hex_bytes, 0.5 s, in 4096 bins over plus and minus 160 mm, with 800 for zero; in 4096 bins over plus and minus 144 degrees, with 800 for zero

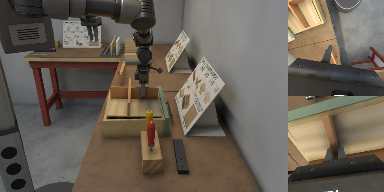R -7 524 1157, -4 100 -4, 4 -3 -100, 12. L -280 280 1362, 5 99 9, -88 0 48, 26. Base. Camera 1469, 0 42 91, 100 0 0

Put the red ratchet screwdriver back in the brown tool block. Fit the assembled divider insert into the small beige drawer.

7F081187B80E818801FFF800800800800800800C3D800800800
